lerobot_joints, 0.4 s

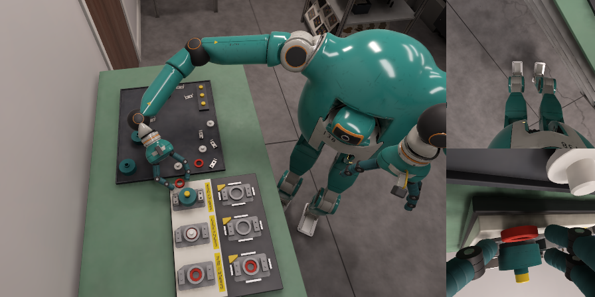R joints 34 81 -37 70 -31 67 0, 484 -419 48, 32 78 -54, -89 44 11, 41, tips 0 -29 146, 12 29 147, -12 28 147. L joints 109 52 -53 109 -66 109 -2, 362 85 307, 0 0 -100, 0 -100 0, 126, tips 0 75 145, 12 -74 147, -12 -74 147. Torso joints 470. Base. Camera 779 -90 916, -47 -26 -85, -49 87 1
{"right_j1.pos": 34.4, "right_j2.pos": 80.7, "right_j3.pos": -37.3, "right_j4.pos": 69.7, "right_j5.pos": -30.5, "right_j6.pos": 66.9, "right_j7.pos": 0.5, "right_grip.pos": 32, "right_thumb_x.pos": 0.0, "right_thumb_y.pos": -29.4, "right_thumb_z.pos": 145.8, "right_index_x.pos": 11.5, "right_index_y.pos": 28.5, "right_index_z.pos": 146.6, "right_middle_x.pos": -11.5, "right_middle_y.pos": 28.4, "right_middle_z.pos": 146.7, "left_j1.pos": 108.8, "left_j2.pos": 51.9, "left_j3.pos": -52.7, "left_j4.pos": 108.9, "left_j5.pos": -66.2, "left_j6.pos": 109.4, "left_j7.pos": -2.3, "left_grip.pos": 100, "left_thumb_x.pos": 0.0, "left_thumb_y.pos": 75.1, "left_thumb_z.pos": 145.4, "left_index_x.pos": 11.5, "left_index_y.pos": -74.0, "left_index_z.pos": 146.6, "left_middle_x.pos": -11.5, "left_middle_y.pos": -74.0, "left_middle_z.pos": 146.6, "t1.pos": 469.6, "forward.pos": 0.0, "left.pos": 0.0, "turn_left.pos": 0.0}

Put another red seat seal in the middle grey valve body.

{"right_j1.pos": 34.5, "right_j2.pos": 80.4, "right_j3.pos": -37.4, "right_j4.pos": 69.5, "right_j5.pos": -30.7, "right_j6.pos": 66.9, "right_j7.pos": 0.4, "right_grip.pos": 26, "right_thumb_x.pos": 0.0, "right_thumb_y.pos": -27.4, "right_thumb_z.pos": 145.8, "right_index_x.pos": 11.5, "right_index_y.pos": 27.5, "right_index_z.pos": 146.6, "right_middle_x.pos": -11.5, "right_middle_y.pos": 27.4, "right_middle_z.pos": 146.7, "left_j1.pos": 108.8, "left_j2.pos": 51.9, "left_j3.pos": -52.8, "left_j4.pos": 108.9, "left_j5.pos": -66.2, "left_j6.pos": 109.4, "left_j7.pos": -2.3, "left_grip.pos": 100, "left_thumb_x.pos": 0.0, "left_thumb_y.pos": 75.1, "left_thumb_z.pos": 145.4, "left_index_x.pos": 11.5, "left_index_y.pos": -74.0, "left_index_z.pos": 146.6, "left_middle_x.pos": -11.5, "left_middle_y.pos": -74.0, "left_middle_z.pos": 146.6, "t1.pos": 469.6, "forward.pos": 0.1, "left.pos": 0.0, "turn_left.pos": 0.0}
